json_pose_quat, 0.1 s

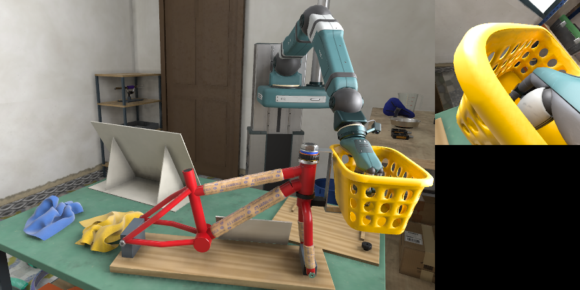R 767 37 934, 0 0 -100, 100 3 0, 10, tips 14 28 125, 17 62 126, 7 45 70. Base. Camera 1439 -322 1234, -97 2 -26, 2 100 2
{"arm": {"position": [0.767, 0.037, 0.934], "rotation": [0.001, 0.696, 0.718, 0.000], "gripper": 0.010, "thumb": [0.014, 0.028, 0.125], "index": [0.017, 0.062, 0.126], "middle": [0.007, 0.045, 0.070]}, "base": [0.000, 0.000, 0.000]}

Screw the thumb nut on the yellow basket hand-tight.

{"arm": {"rotation": [0.002, 0.696, 0.718, 0.000], "gripper": 0.014, "thumb": [0.016, 0.024, 0.125], "index": [0.016, 0.066, 0.126], "middle": [0.007, 0.045, 0.069]}}
